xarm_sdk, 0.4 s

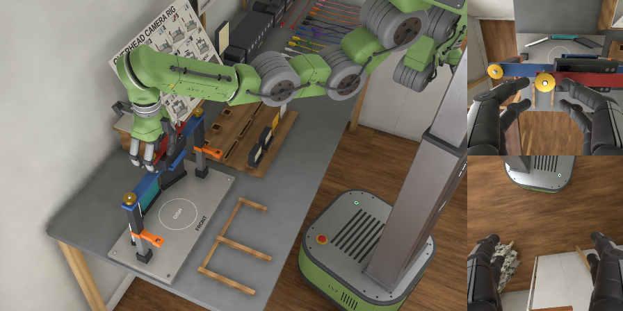R 84 -368 70, 0 0 -100, 98 17 0, 126, tips 18 -74 147, 18 74 147, -18 74 147, -18 -74 147. L 336 719 328, 0 0 -100, 30 -95 0, 44, tips 18 30 147, 18 -30 147, -18 -29 146, -18 29 146. Base. Camera -298 1138 1133, 46 -50 -73, -73 -68 0
right.set_servo_cartesian([84.4, -367.9, 69.9, -179.8, 0.0, 100.0])
right.set_gripper_position(850)
right.move_thumb(18.4, -73.9, 146.7)
right.move_index(18.4, 73.7, 146.7)
right.move_middle(-18.4, 73.7, 146.7)
right.move_ring(-18.4, -73.7, 146.7)
left.set_servo_cartesian([335.7, 718.8, 327.7, -179.9, 0.1, 17.7])
left.set_gripper_position(299)
left.move_thumb(18.2, 30.0, 146.7)
left.move_index(18.4, -30.4, 146.6)
left.move_middle(-18.4, -29.2, 146.0)
left.move_ring(-18.4, 29.1, 146.1)
base.move(0.0, 0.0, 0.0)

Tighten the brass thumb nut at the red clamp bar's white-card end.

right.set_servo_cartesian([84.1, -367.8, 69.7, -179.7, -0.1, 100.0])
right.move_middle(-18.4, 73.6, 146.7)
right.move_ring(-18.4, -73.6, 146.7)
left.set_servo_cartesian([337.3, 716.3, 327.7, -179.9, 0.1, 24.5])
left.set_gripper_position(302)
left.move_thumb(18.2, 30.9, 146.8)
left.move_index(18.4, -31.4, 146.7)
left.move_middle(-18.4, -29.0, 145.9)
left.move_ring(-18.4, 29.4, 146.2)
base.move(0.1, 0.2, 0.0)
